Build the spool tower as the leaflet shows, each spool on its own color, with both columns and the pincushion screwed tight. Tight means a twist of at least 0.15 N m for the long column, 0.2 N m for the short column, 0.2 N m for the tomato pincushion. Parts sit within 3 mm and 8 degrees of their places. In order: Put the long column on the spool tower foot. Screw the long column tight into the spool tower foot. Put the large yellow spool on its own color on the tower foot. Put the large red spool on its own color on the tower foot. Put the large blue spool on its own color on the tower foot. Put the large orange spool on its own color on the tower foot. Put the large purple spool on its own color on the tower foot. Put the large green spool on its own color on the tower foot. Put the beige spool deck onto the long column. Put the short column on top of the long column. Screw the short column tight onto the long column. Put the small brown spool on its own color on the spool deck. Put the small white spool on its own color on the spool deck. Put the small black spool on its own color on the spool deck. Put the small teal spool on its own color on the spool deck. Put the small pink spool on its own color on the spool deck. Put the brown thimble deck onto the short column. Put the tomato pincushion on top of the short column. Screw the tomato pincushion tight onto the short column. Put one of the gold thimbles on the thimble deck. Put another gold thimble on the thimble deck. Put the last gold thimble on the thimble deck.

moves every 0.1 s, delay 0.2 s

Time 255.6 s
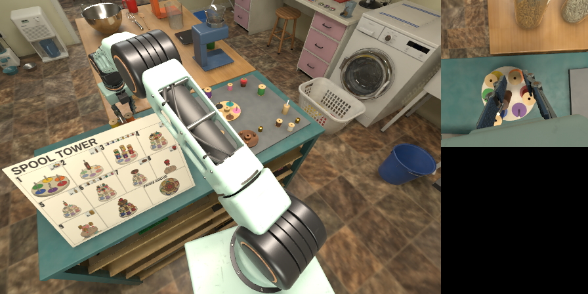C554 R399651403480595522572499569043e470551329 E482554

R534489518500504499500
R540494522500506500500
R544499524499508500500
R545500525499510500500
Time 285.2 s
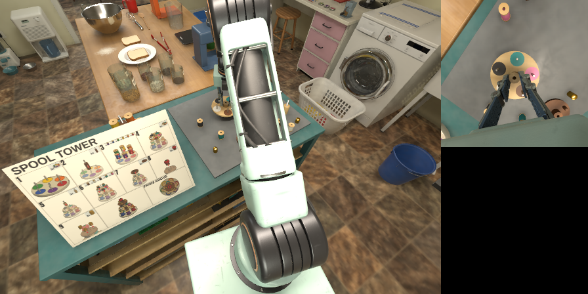C554 R503654425501598518600499498025e506536340 E482554

hold
hold
R491492497500498500500
R480484493500495500500
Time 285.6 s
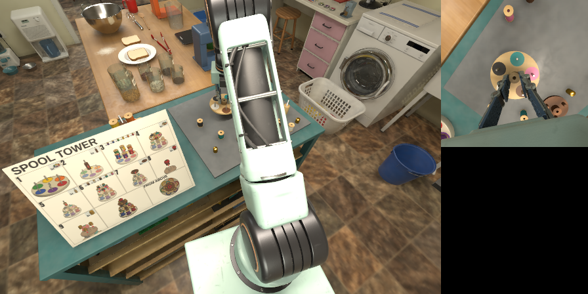C554 R502652424501598518600499499025e506535339 E482554

R468479489500492500500
R460481486500489500500
R456482485500486500500
R454485484499485500500e485492486
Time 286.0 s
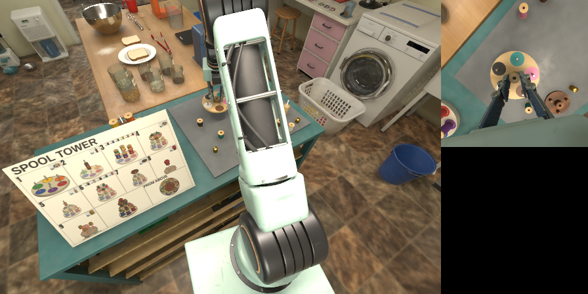C554 R492646421499598518600499508025e503531335 E482554

R454487484499485500500
R453489485500485500500
R452491485500485500500
R451493484500485501500
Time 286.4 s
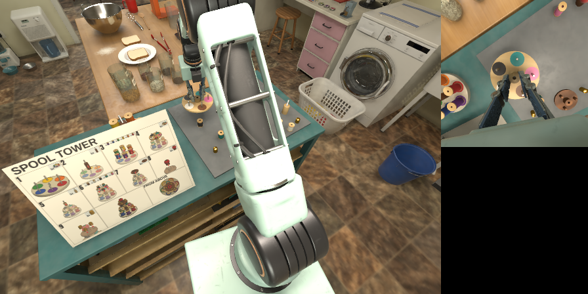C554 R472639413496598517595499531025e497527329 E482554

R452493484500485501500
R453491484500484500500
R453492483500485500500
R451493483500485501500
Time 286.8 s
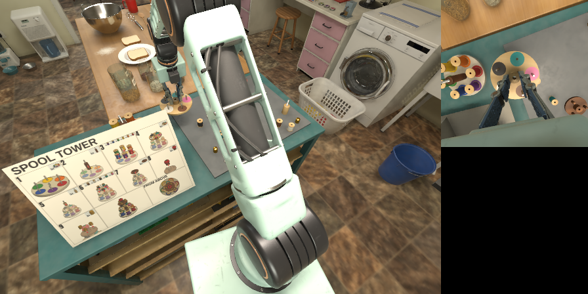C554 R451636406491598516586499552025e492527325 E482554

R452493483500485501500
R453491484500485500500
R454492484500485500500
R454493484500486501500
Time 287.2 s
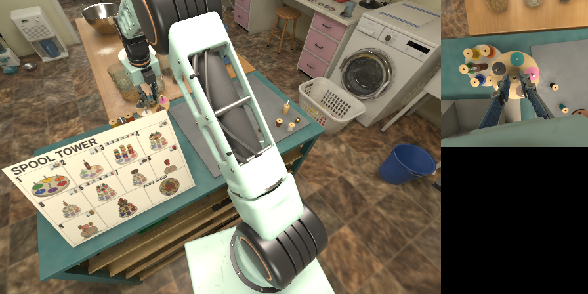C554 R430632398488598513571499570025e486528323 E482554

R453494483500489501500
R455495484500492500500
R464501488500495500500
R476506492
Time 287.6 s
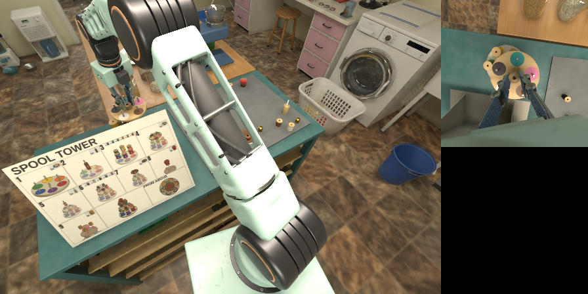C554 R409629390486598511557499582025e478533323 E482554

R489509496500499501500
R498509499
hold
hold
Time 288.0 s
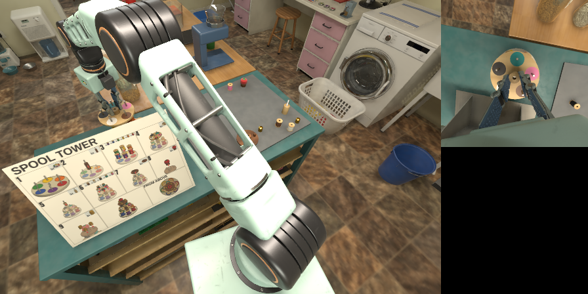C554 R401633387485598510554499584025e472539323 E482554

R500499500
hold
R500500500
R500502500
R500505500500501500500
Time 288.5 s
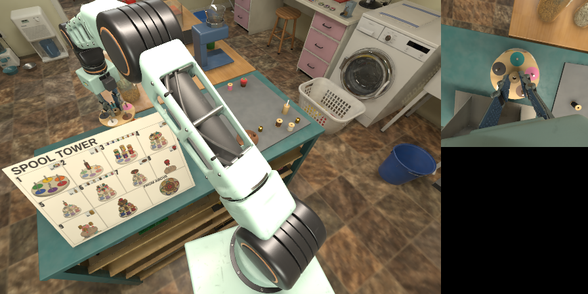C554 R401633387485598510554499584025e472539323 E482554

R500508501
R500510501
R500507500
hold
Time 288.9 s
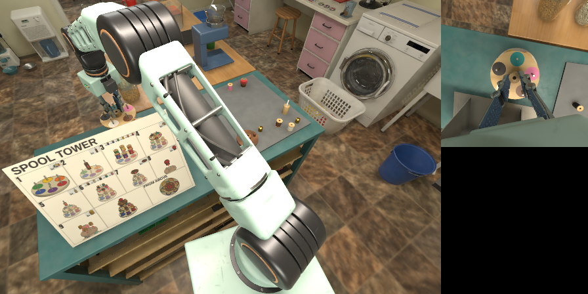C554 R401636387485598510554499584025e472540323 E482554

hold
R500507500
R500515500
R500517500
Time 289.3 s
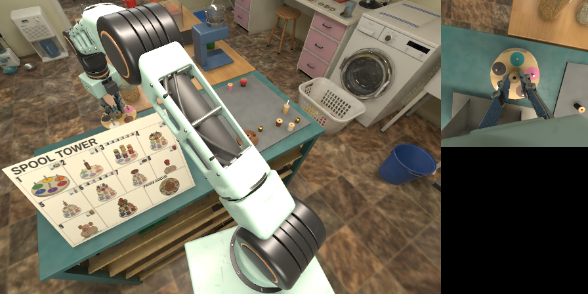C554 R401637387485598510554499584025e472540323 E482554

R500513500
R501507500
hold
hold
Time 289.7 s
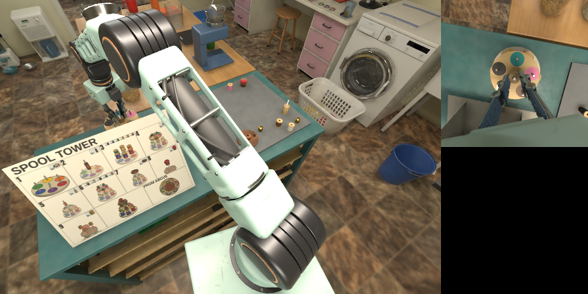C554 R401644387485598510554499584025e471543325 E482554

R500500500500500500515
R500498500500500500510
R500491500
R500483501
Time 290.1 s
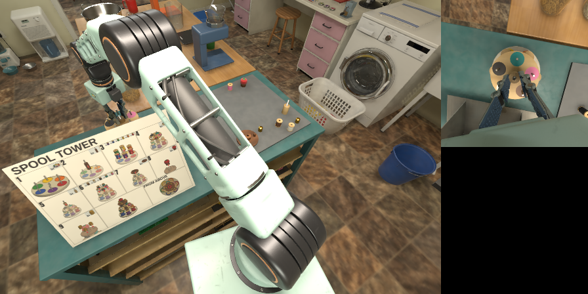C554 R401644387485598510554499584028e471543325 E482554

R506480502
R516481504500499500506
R531487507500498499500
R544492510500497499500
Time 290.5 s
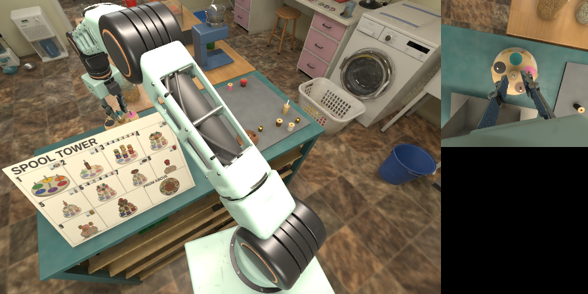C554 R403637388485598510554499584036e472540324 E482554

R551497511499495499500
R552500510499492499500
R552502509499490499500
R553503509499489498500
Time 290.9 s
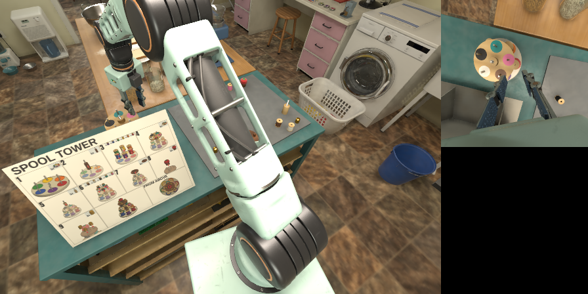C554 R422634393486599509549499587042e483532325 E482554

R552502510499489498500
R552501509499488498500
R553501509498488498500
R553501510499488498500
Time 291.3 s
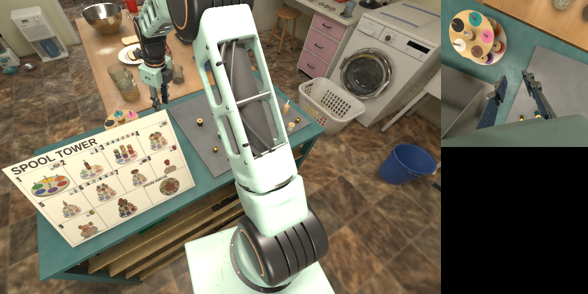C554 R445635397486599506533499594042e496526327 E482554

R552502511499487498500
R551502511499488497500
R552502512500488497500
R550501511500488498500
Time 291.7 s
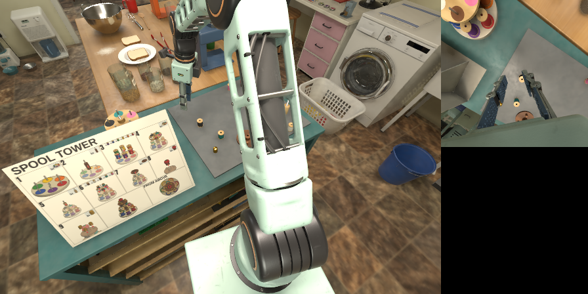C554 R471636403489599502512499599042e511525331 E482554

R552502511500488498500
R552503510500488498500
R552503510500488498500
R551503510500488498500
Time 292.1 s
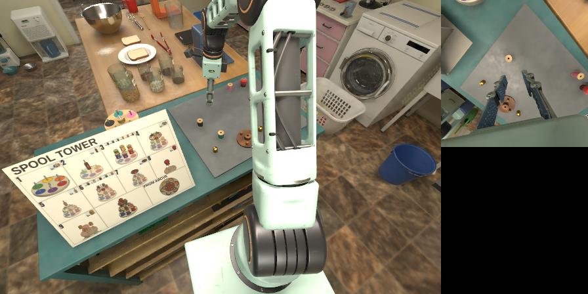C554 R491636408491600501496499600042e519525333 E482554

R552503510500488497500
R552502510501488497500e518506504
R553501511501488498500e518507504
R551501511500488498500e520509505
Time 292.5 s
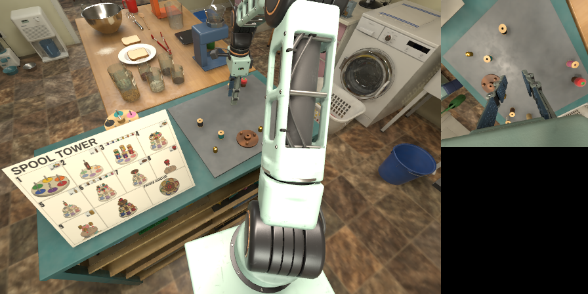C554 R514638412494600499477499597042e529528335 E482554

R551502511500488498500
R552502511501488498500
R552502509501489498500
R552502509501490498500
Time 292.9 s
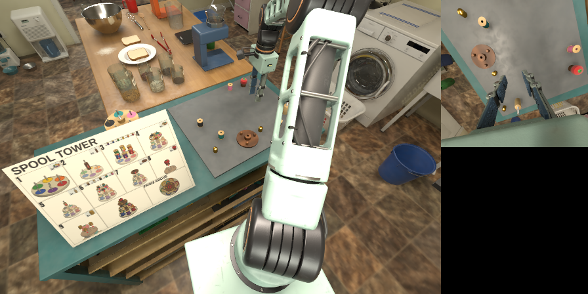C554 R537638418496600499459500591042e538532338 E482554

R553503509501491498500
R552503508501493499500
R548505509501495499500
R541508510
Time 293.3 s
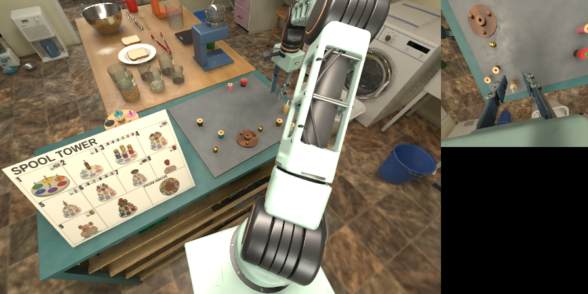C554 R559639422498600499446500584042e548538340 E482554

R526511507
R513512503
R503508500
R500503500
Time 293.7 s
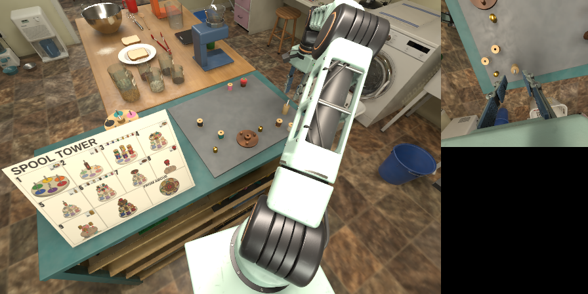C554 R575643426499600500443499582042e556548343 E482554

hold
R500500500500499500500
hold
hold
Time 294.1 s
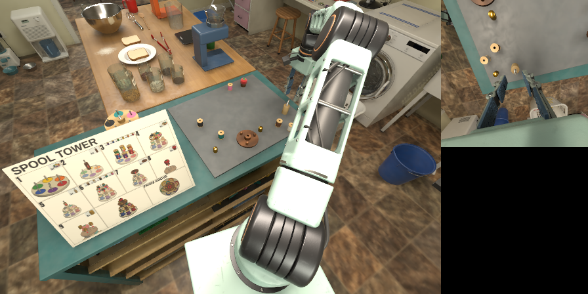C554 R575644426499600500443499582042e556549344 E482554

R497506501
R496514502
R497523501
R499529499
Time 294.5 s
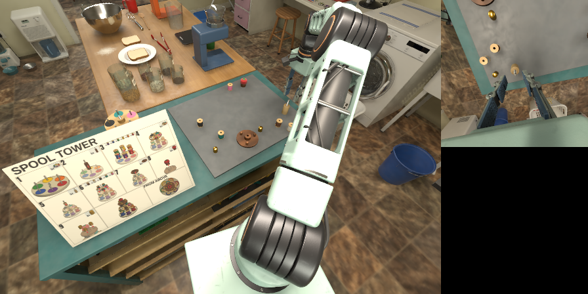C554 R574647426499600500443499582042e556550344 E482554

R499532500
R499530501
R500522501
R500514500501500500474
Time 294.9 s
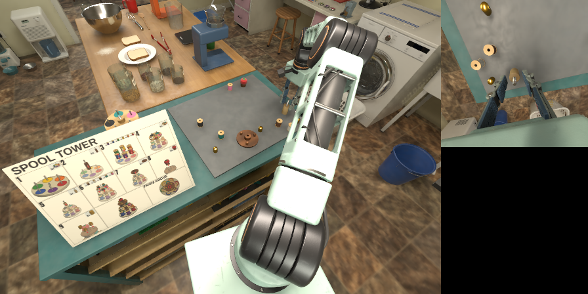C554 R573659426499600500443500582042e557554346 E482554

R500507500
R500504500
R500502500
R500500500
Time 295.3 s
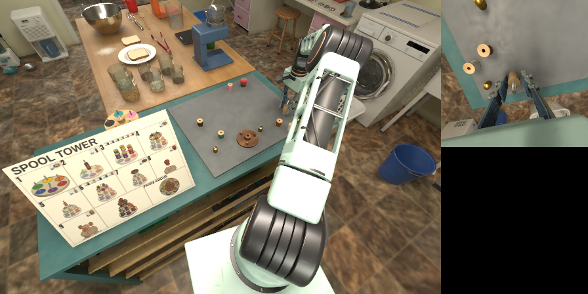C554 R574664426499600500443499582029e557558348 E482554

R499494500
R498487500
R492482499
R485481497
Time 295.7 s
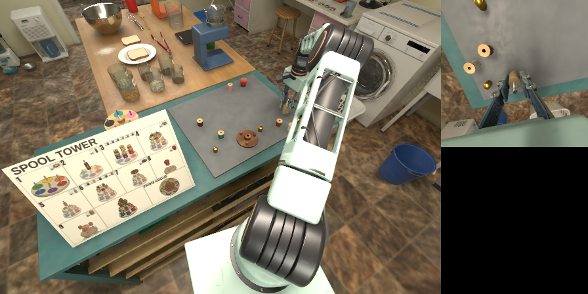C554 R573663426499600500443499582027e557557347 E482554

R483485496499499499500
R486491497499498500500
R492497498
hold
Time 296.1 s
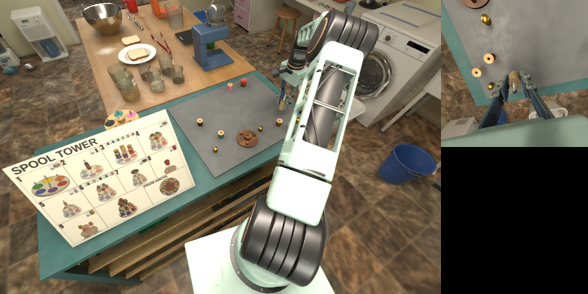C554 R567656425499600500441500581028e554550345 E482554

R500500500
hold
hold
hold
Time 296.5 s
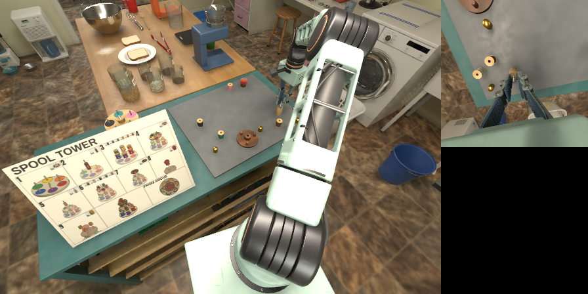C554 R566655424499600500441499581016e554549345 E482554

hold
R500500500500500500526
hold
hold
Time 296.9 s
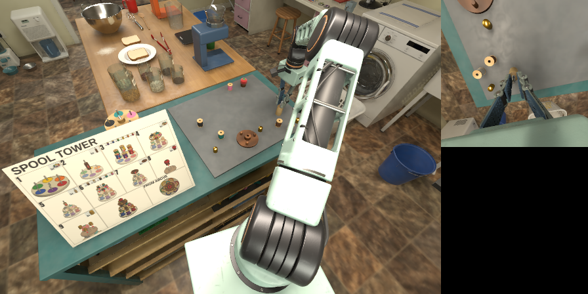C554 R566655424499600500441499581016e554549345 E482554

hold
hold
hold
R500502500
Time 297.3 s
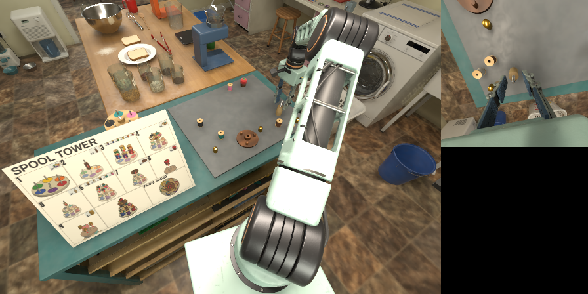C554 R566655424499600500441499581042e554549345 E482554

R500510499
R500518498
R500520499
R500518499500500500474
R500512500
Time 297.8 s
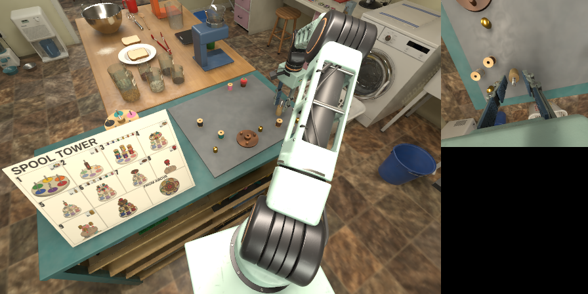C554 R566661424499600500441500581042e554552346 E482554

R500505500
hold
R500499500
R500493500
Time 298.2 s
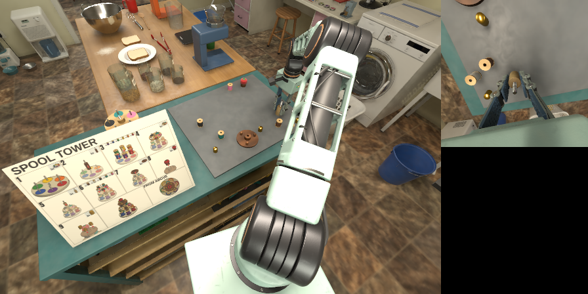C554 R566665424499600500441500581027e554554347 E482554

R498486499
R491481498
R484482497500499500500
R482486497
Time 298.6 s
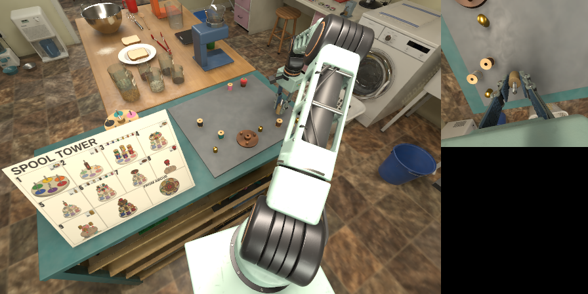C554 R565661423499600500441499581027e554550346 E482554

R485491497500499500500
R491496499500499500500
R497499500
hold
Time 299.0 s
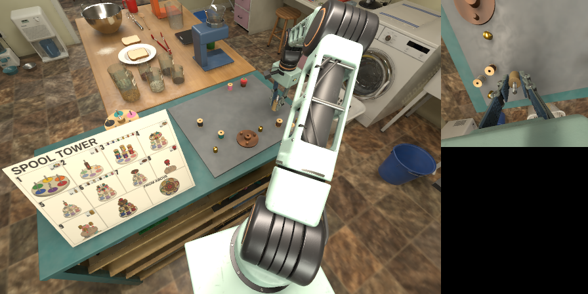C554 R559656422499600500440499580026e551546344 E482554

hold
R487495497500498500500
R473491494500495500500
R460488491500492499500
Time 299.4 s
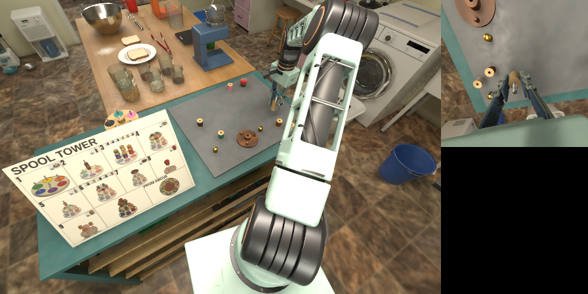C554 R558656422499600500440499580026e551545344 E482554

R451489490500489500500
R448491490499485500500
R449492492499483500500
R449492491499482501500
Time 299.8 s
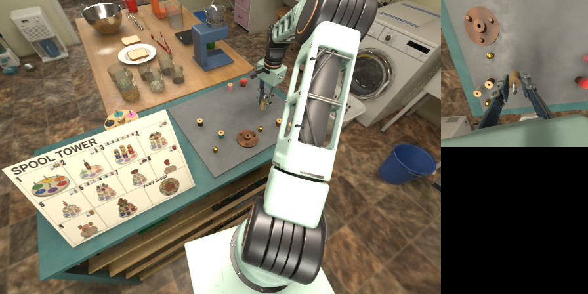C554 R542651418500600501431499572026e544538341 E482554

R449491489500482501500
R449491489500482500500
R448490490500482500500
R450491490499482501500
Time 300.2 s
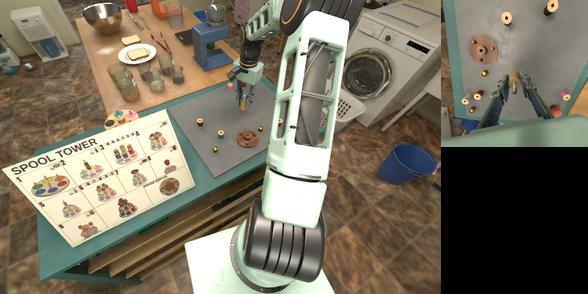C554 R520648414499600500414499551026e536533339 E482554

R450491490499482501500
R451491490500482500500
R451491491500482500500
R450491490500482501500
